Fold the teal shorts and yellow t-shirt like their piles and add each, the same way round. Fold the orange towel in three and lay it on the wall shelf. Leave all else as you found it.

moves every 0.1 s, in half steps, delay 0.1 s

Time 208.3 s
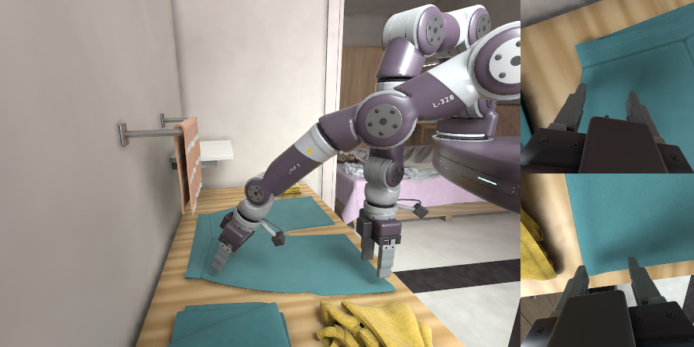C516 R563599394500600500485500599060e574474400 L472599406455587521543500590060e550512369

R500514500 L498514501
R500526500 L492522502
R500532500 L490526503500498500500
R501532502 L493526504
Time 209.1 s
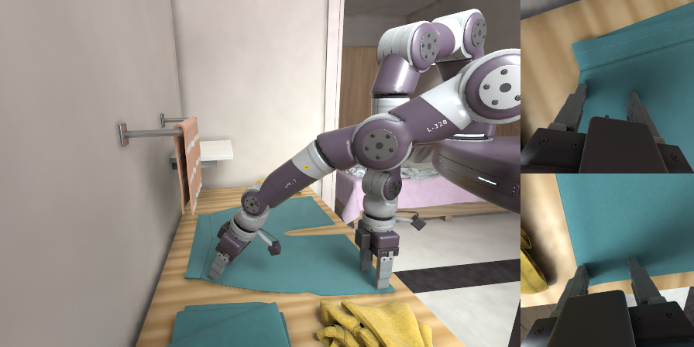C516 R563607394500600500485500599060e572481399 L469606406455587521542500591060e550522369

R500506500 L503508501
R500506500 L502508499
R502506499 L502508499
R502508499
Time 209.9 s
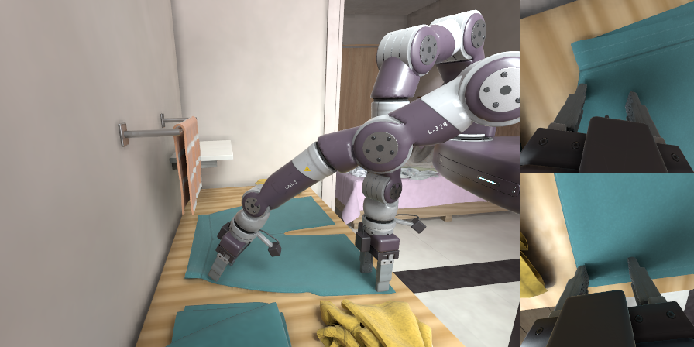C516 R562609394500600500485500599060e571483399 L469607406454586521542500591060e550522369

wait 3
R500506500
hold
hold
R499506503500500500492 L503510501502500499492
R499506507 L505508504
R500506509 L505508506500500500492
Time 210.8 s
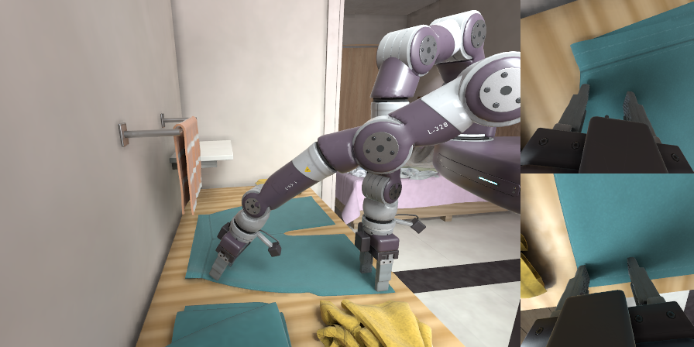C516 R562609395500600500485500599052e571483399 L470606407454586521542500591052e550522369

R500506509500500500492 L507508510
R500508509 L507508510499500498492
R501508511500502500492 L506508508
R501506511 L506508508500500500492
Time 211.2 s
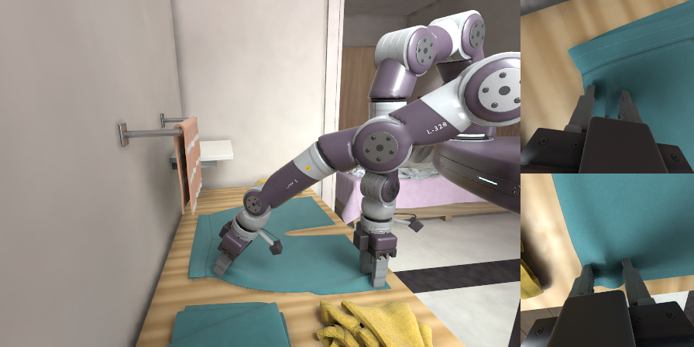C516 R562609396500600500485500599036e570483401 L470607409454586521542500591037e550522370

R501506511502500499492 L506508508
R502508508 L505510506500500500492
R503508505500500500492
L503508501501500497492
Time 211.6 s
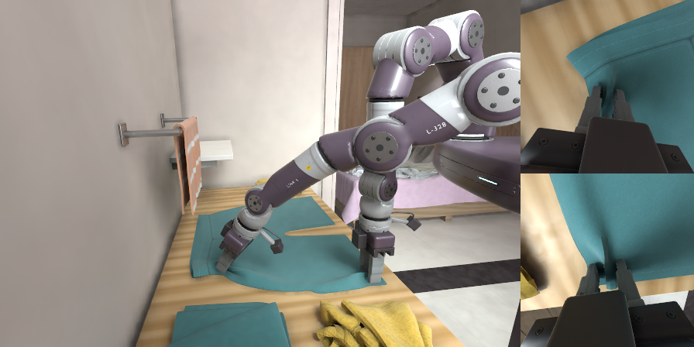C516 R562608398500600500485500599021e570483402 L471607410454586521542500591021e551523371

R503508501500500500492
R503506501 L502508499500500500494
R503508501501500497494
L504508498500500500497
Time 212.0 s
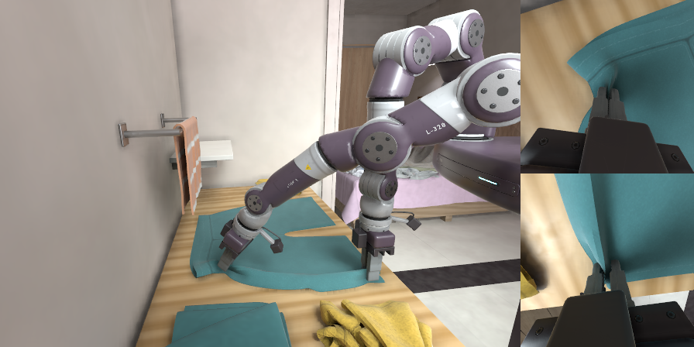C516 R562608398500600500485500599010e570483402 L471606410454586521542500591006e551523371

R503508501500500500496
R503508501500500500500
hold
R503500505 L502504499
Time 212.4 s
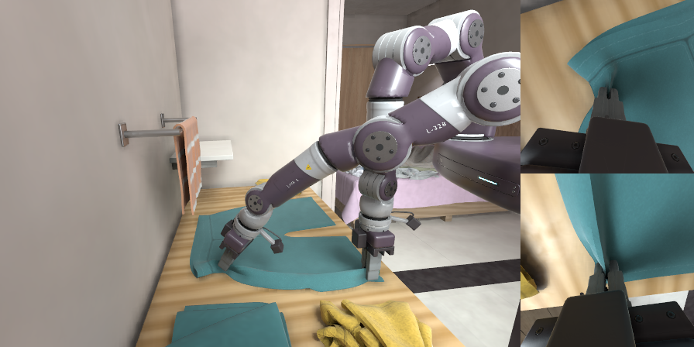C516 R562608398500600500485500599009e570483402 L471606410454586521542500591004e551522371

R500484513500500500497e508484516 L504496503500502500500
R501472520e520472526 L505488504501504502500
R501466520500500500497 L504482507
R499466519 L504480507501502502500
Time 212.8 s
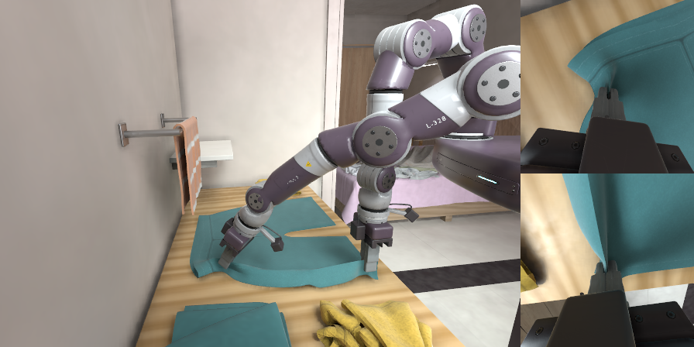C516 R561602402500600500485500599004e573477406 L471603411454586523544500590004e551519371

R497466520 L504482507502504504500
R499466519501500497500 L502480508
R500466518 L504482507501502502500
R499468523 L505482509504502503500
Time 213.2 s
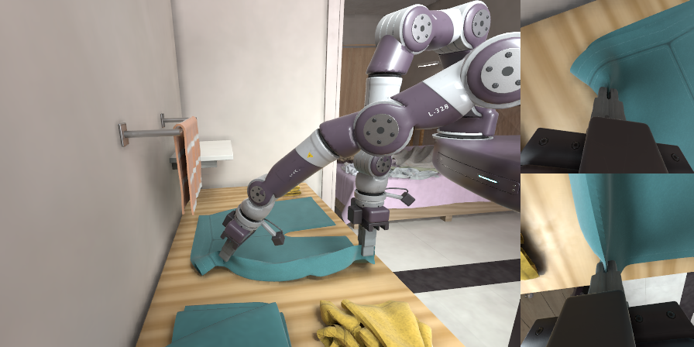C516 R561594406501600500485500599004e575470411 L472600413452585524545500589004e551514372

R501472531 L504484512505500502500
R502474535 L504486512504496500500
R502474535 L504486512505496502500
R502474535 L505486513505496502500
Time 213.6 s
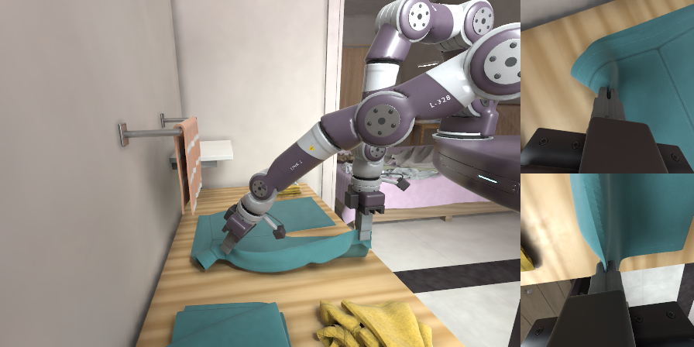C516 R561588413501600500485500599004e577464417 L472596415451583527544497590004e552511372

R502474535 L505486513505496502500
R502474535 L505486513505496502500
R501474536 L505486513507496501500
R502474538 L505484513507496501500
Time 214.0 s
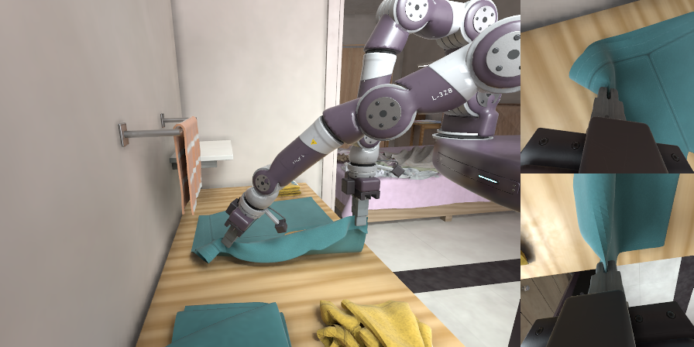C516 R561581422501600500485500599004e579458424 L473592419449581529541493591004e553509373

R503474537 L506486511505498502500
R502474535 L504486512505496502500
R502474535 L505486513507496501500
R502480526 L505490509
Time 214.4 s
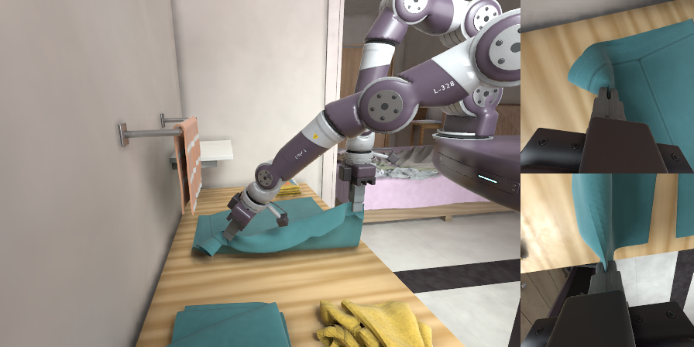C516 R561575429500600500485500599004e583453429 L474589421448579531539490592004e554506374

R502492512
L503502501
hold
L502502499500498500500
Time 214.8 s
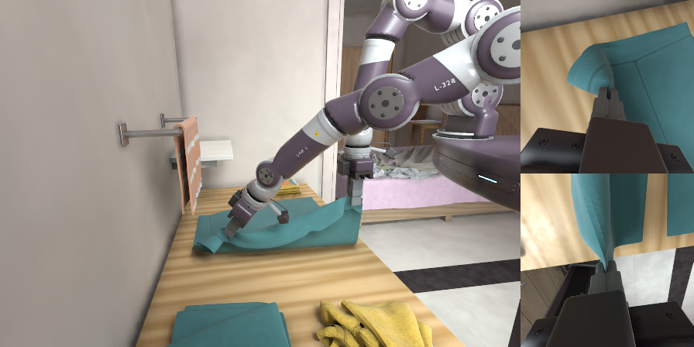C516 R561574431501600500485500599004e584452430 L474589422448579531539489592004e554505374

hold
hold
hold
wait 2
B502496500
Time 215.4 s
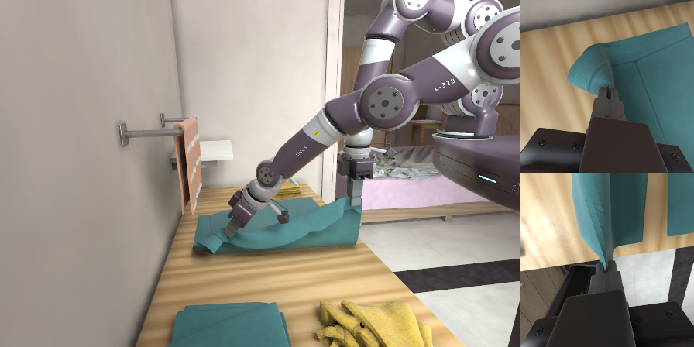C516 R561574431501600500485500599004e584452430 L474589422448579531538489592004e554505374

B507486500
B512473500
L499504507 B517462500
B521454500
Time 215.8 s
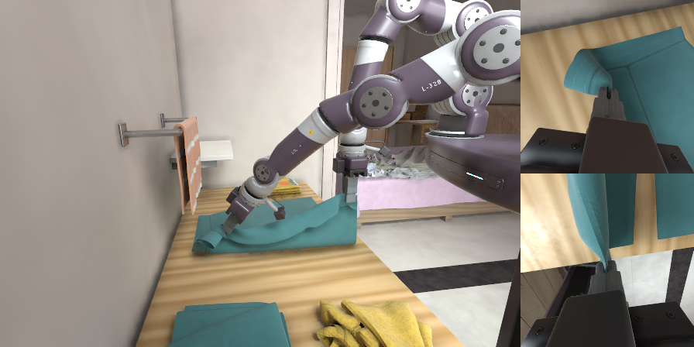C516 R557574441501600501485500599004e580452441 L470589432448579531538489592004e551505386

B524448500
B525445500
B524446499
B522451499
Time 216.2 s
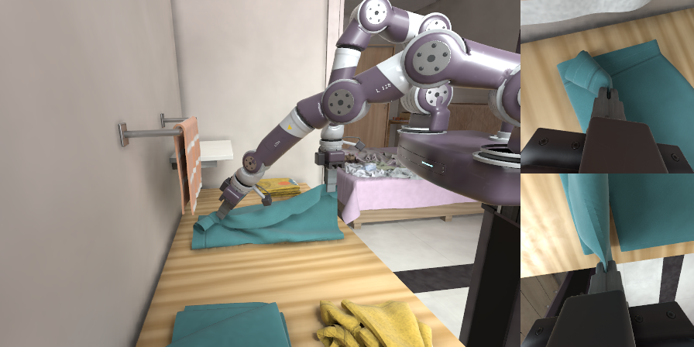C516 R549574467501600500485500599004e572452466 L462589458448580531538489592004e543505410

B519459500
B515469500
B509480500
hold
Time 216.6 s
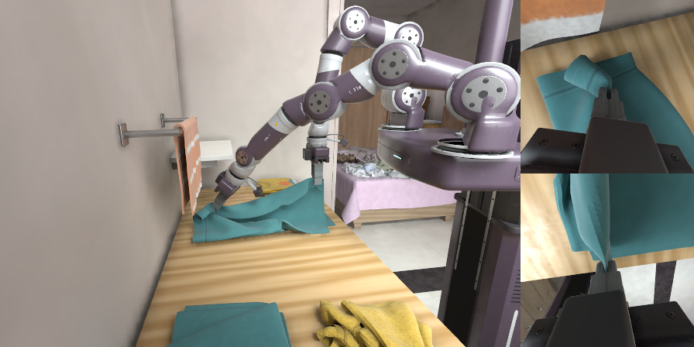C516 R544574482501600500485500599004e567452481 L457589473448580531538490592004e538505425

hold
hold
hold
hold
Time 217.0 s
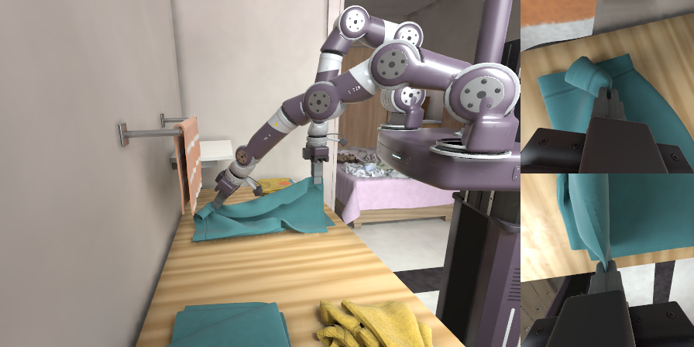C516 R544574481501600500485500599004e567452481 L458589472448579531538489592004e538505425

hold
hold
hold
hold
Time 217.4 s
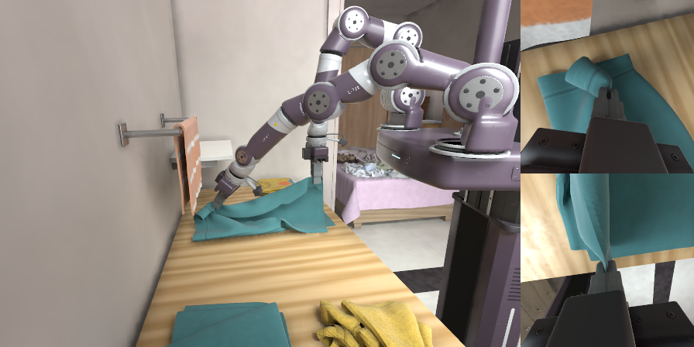C516 R544574481501600500485500599004e567452481 L458589472448579531538489592004e538505425

hold
hold
hold
hold
hold
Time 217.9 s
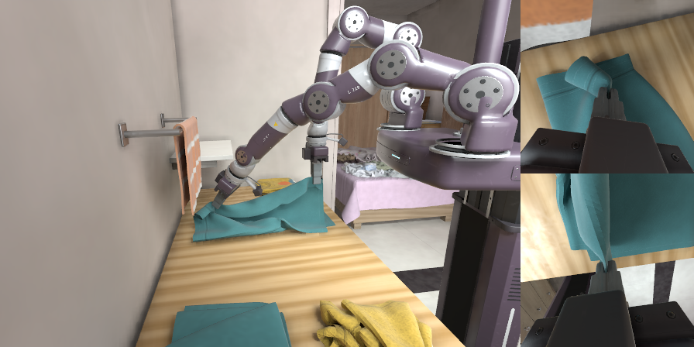C516 R544574481501600500485500599004e567452481 L458589473448579531538489592004e538505425

R502510512492500502500 L502504504502498499500
R505516527486500503500 L504508507504496500500
R504520534484498504500 L506510511506494499500
R504520534482498505500 L506508511506494499500
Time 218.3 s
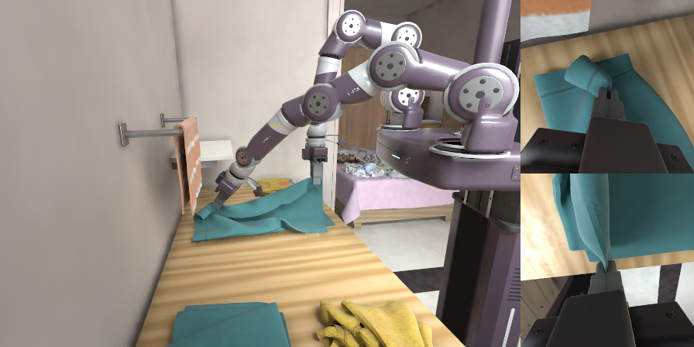C516 R544577486499600491485509598004e568455488 L458590474447579531535487593004e538507426

R505520531482498505500 L505508509506494499500
R504518529482498505500 L504510507506496499500
R504518529484500504500 L502510508506496499500
R505520531484500504500 L502508508505494497500
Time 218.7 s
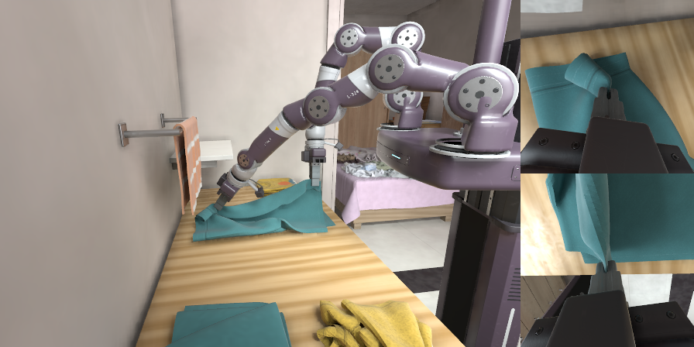C516 R545581493496597477483522596004e572461497 L458592476447578533532482593004e538509426

R503520532484498504500 L505508509505494497500
R503518532484498504500 L505510509506494499500
R505518531483500502500 L505510509506494499500
R505520531481500503500 L505510509506496499500
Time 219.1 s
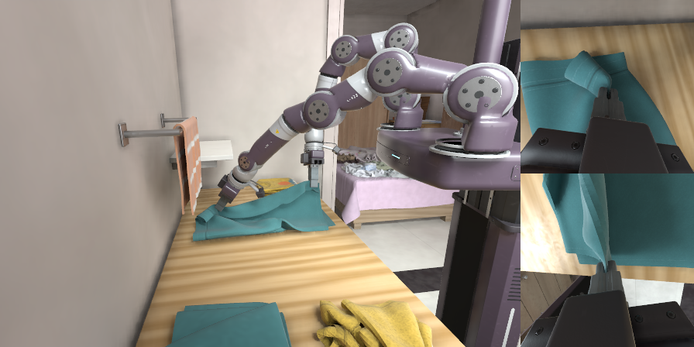C516 R546585502494593463482536592004e572468506 L459594478447578534527477594004e539511427

R504526529482498505500 L504512507506494499500
R502530526482496505500 L505514506507492496500
R500532525479496504500 L505514506507492496500
R500532527479496504500 L505516504507492496500
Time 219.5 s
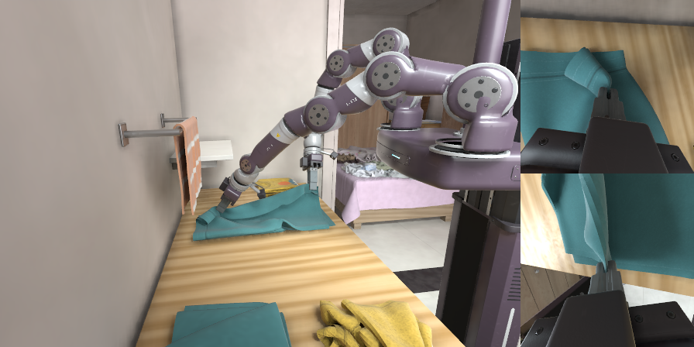C516 R546591508493586449478549584004e571478517 L460596480447577535521472594004e539514428

R500532527479496504500 L505514504507492496500
R500532527479498504500 L506514503507492496500
R502532526480498506500e492554554 L505514504508492498500
R502530526482496505500e483546563 L505516504508492498500
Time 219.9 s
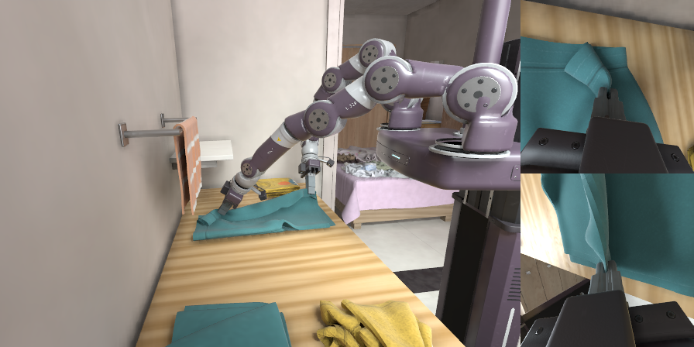C516 R546597513492577437475560576004e570491528 L461599481447577536515467593004e539516428

R502524521486498503500e477530559 L505512504505494497500e501508502
R501518515490498503500 L504508503504496498500e503508501
R500514513492498502500 L504508500
R499512512492498502500 L504508498502496499500
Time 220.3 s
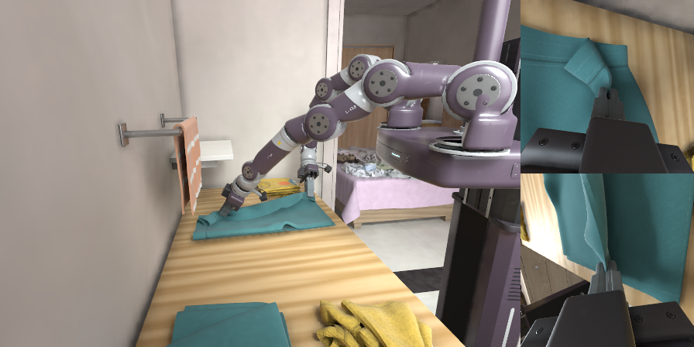C516 R545601518493570429472567569004e566497538 L461601482447576536511464593004e540519429

R503512505494500501500 L501504502504496498500
R503508501496500502500 L503504501
hold
hold
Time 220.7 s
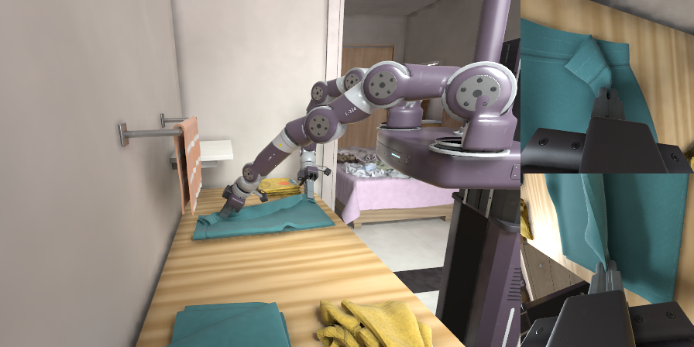C516 R546603518492568427471568567004e564499543 L461601482447576536510463592004e540519429

hold
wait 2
R502498499
hold
hold
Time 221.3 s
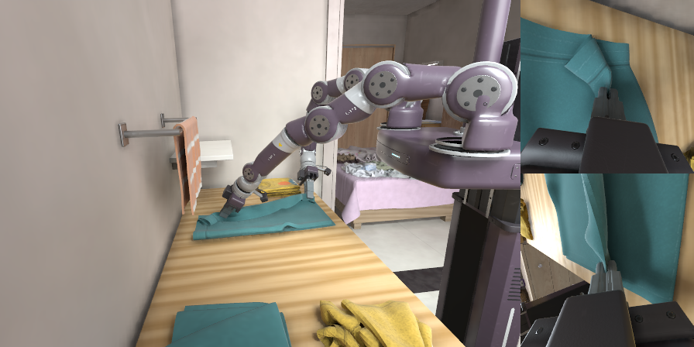C516 R546602518492568427471568567004e564498543 L462601482447577536510463592004e540519429

hold
hold
R509500500500500500536 L501500497500500500536
R513500502
R511498508505502502500 L501498502
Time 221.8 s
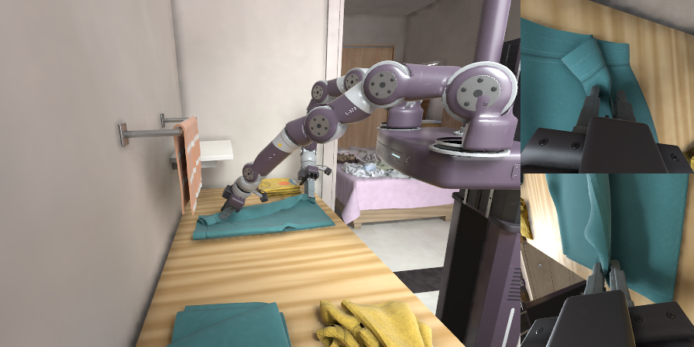C516 R547602519492568427471568567040e565498543 L461601482447577536510463592040e540519429

R506494515512502501500 L501496506
R500486525516504501500 L502484512
R496478531519504501500 L502474517
R497476533521504501500 L505468518
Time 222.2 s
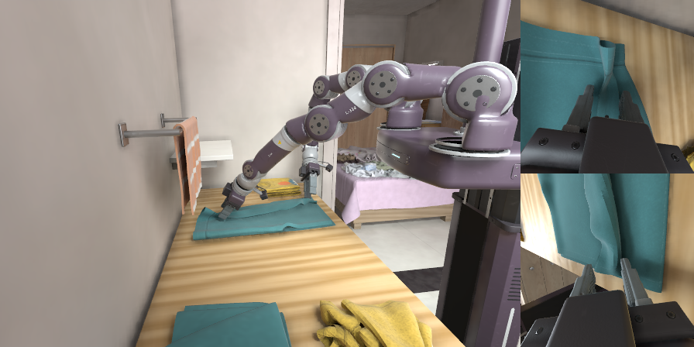C516 R547599524489576436473560575040e566491543 L461598485447577536510463592040e540517430

R498476530520506499500 L507468514
R496468518520506499500 L519466501496504497500
R496462505520504499500 L535462489493508495500
R496458497521502498500 L540460481490508494500
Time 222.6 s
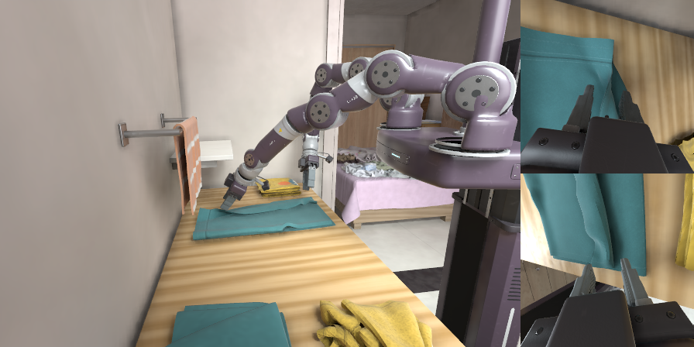C516 R546592529487585449476548585040e567479540 L465590486449578536512465593040e542507431

R498458496521502498500 L542462481489508492500
R497458499520504499500 L543462482488508490500
R496458497520504499500 L543460482488508490500
R498460496520504499500 L542462481491508491500
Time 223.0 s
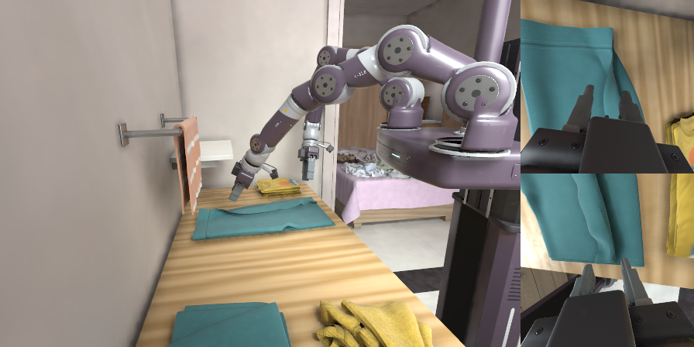C516 R545581529487593465480532593040e568465532 L475580482456584532516472595040e545492430

R497460495519504497500 L541464479491508491500
R491466487516506496500 L541468470488506490500
R485470476512508494500 L542472460486502487500
R483472471510510493500 L542474455488498486500
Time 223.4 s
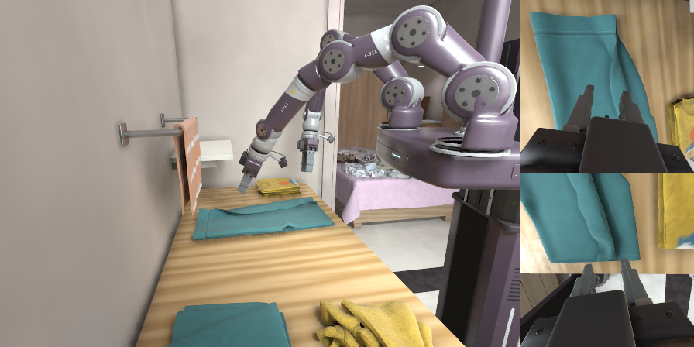C516 R543574526488596476485522596040e568455523 L483574476463589527517478596040e548480427

R482474469508510494500 L542474455488498486500
R482474469508510494500 L542474455488498486500
R484474470511510494500 L542474455488500486500
R484472470511510494500 L542474455488500486500
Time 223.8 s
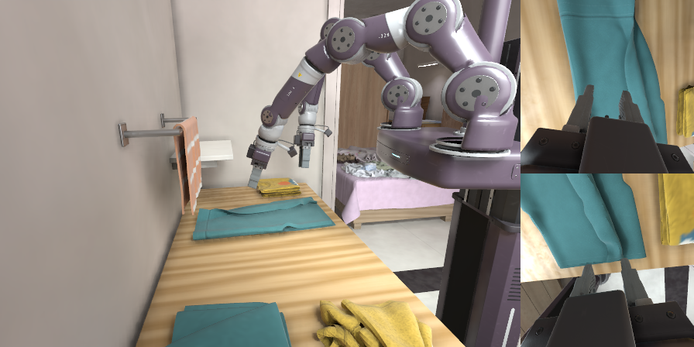C516 R539568519491598484494515599040e566448513 L492567467471594519515484598040e552470424

R483472471508510494500 L542474455486498487500
R483472471508510494500 L542474455486498487500
R483472473510512493500 L543474457488500486500
R485474472510512493500 L543474457488500486500
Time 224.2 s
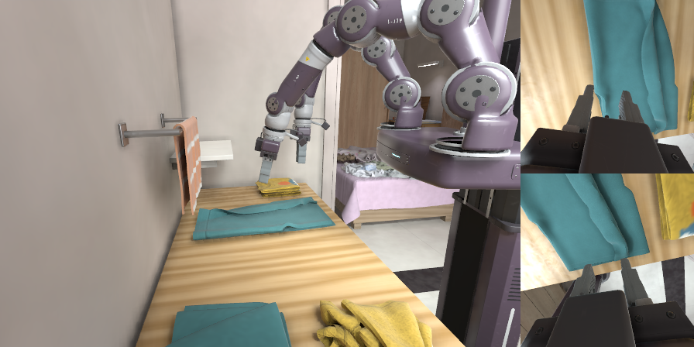C516 R534560513496600493503507600040e565443504 L502560457481598510513492599040e556462420

R484474470509510495500 L542474455485498485500
R483472471509510495500 L542472455485498485500
R483474473508510494500 L540474459489498488500
R491486482504506495500 L527486475494500492500
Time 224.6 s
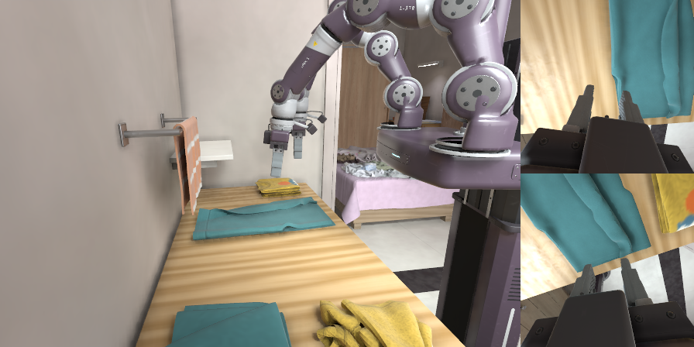C516 R531555507499600499510501599040e566439496 L510555449489599502511499599040e560455416

R499498494502502499500 L511498490
L502502499
hold
hold
